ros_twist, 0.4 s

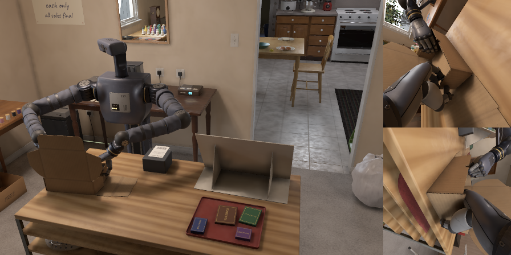R 620 -148 23, 63 6 -77, -9 100 0, 16, tips 15 32 125, 21 62 126, 4 62 125, -13 63 122, -28 65 109. L 597 87 36, 34 0 -94, -2 100 -1, 0, tips 18 -42 105, 19 -57 107, 6 -45 63, -10 -42 56, -22 -42 51. Base. Camera 1845 807 945, -88 -20 -43, -21 98 -3

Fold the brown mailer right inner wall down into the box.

right_twist: {linear: {x: 0.000, y: -0.001, z: 0.030}, angular: {x: 0.04, y: 0.01, z: 0.00}}
right_gripper: {position: 0.004}
right_thumb: {thumb_x: -0.001, thumb_y: 0.017, thumb_z: 0.000}
right_index: {index_x: 0.000, index_y: -0.004, index_z: 0.001}
right_middle: {middle_x: -0.001, middle_y: -0.011, middle_z: 0.000}
right_ring: {ring_x: 0.000, ring_y: -0.018, ring_z: 0.000}
right_little: {little_x: 0.000, little_y: -0.019, little_z: 0.000}
left_twist: {linear: {x: 0.000, y: 0.000, z: 0.000}, angular: {x: 0.00, y: 0.00, z: 0.00}}
left_gripper: {position: 0.000}
left_thumb: {thumb_x: 0.000, thumb_y: 0.000, thumb_z: 0.000}
left_index: {index_x: 0.000, index_y: 0.000, index_z: 0.000}
left_middle: {middle_x: 0.000, middle_y: 0.000, middle_z: 0.000}
left_ring: {ring_x: 0.000, ring_y: 0.000, ring_z: 0.000}
left_little: {little_x: 0.000, little_y: 0.000, little_z: 0.000}
cmd_vel: {linear: {x: 0.000, y: 0.000}, angular: {z: 0.000}}
